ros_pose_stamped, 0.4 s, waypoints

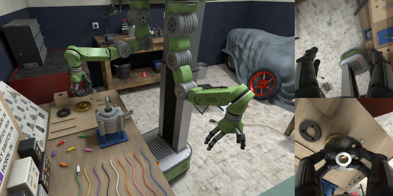R 523 -190 109, 0 0 -100, -87 -50 0, 21, tips 18 -20 130, 18 18 131, -18 16 130, -18 -17 131. L 114 573 70, 0 0 -100, 85 -53 0, 126, tips 18 74 147, 18 -74 147, -18 -74 147, -18 74 147. Base. Camera 693 832 645, -47 -71 -52, -83 55 -1
right_pose: {position: {x: 0.5235, y: -0.1900, z: 0.1090}, orientation: {x: 0.866, y: -0.500, z: 0.001, w: 0.001}}
right_gripper: {position: 0.0213}
right_thumb: {thumb_x: 0.0180, thumb_y: -0.0198, thumb_z: 0.1303}
right_index: {index_x: 0.0184, index_y: 0.0175, index_z: 0.1309}
right_middle: {middle_x: -0.0184, middle_y: 0.0158, middle_z: 0.1299}
right_ring: {ring_x: -0.0184, ring_y: -0.0175, ring_z: 0.1305}
left_pose: {position: {x: 0.1142, y: 0.5728, z: 0.0701}, orientation: {x: -0.873, y: -0.487, z: -0.002, w: 0.001}}
left_gripper: {position: 0.1261}
left_thumb: {thumb_x: 0.0184, thumb_y: 0.0740, thumb_z: 0.1466}
left_index: {index_x: 0.0184, index_y: -0.0741, index_z: 0.1465}
left_middle: {middle_x: -0.0184, middle_y: -0.0741, middle_z: 0.1465}
left_ring: {ring_x: -0.0184, ring_y: 0.0741, ring_z: 0.1465}
base: {forward: 0.0000, left: 0.0000, turn_left: 0.000}

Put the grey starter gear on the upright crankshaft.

right_pose: {position: {x: 0.5119, y: -0.0591, z: 0.1887}, orientation: {x: 0.866, y: -0.499, z: -0.002, w: 0.000}}
right_gripper: {position: 0.0065}
right_thumb: {thumb_x: 0.0182, thumb_y: -0.0034, thumb_z: 0.1208}
right_index: {index_x: 0.0184, index_y: -0.0078, index_z: 0.1136}
right_middle: {middle_x: -0.0184, middle_y: -0.0076, middle_z: 0.1143}
right_ring: {ring_x: -0.0184, ring_y: 0.0064, ring_z: 0.1144}
left_pose: {position: {x: 0.1142, y: 0.5729, z: 0.0699}, orientation: {x: -0.873, y: -0.487, z: -0.002, w: 0.001}}
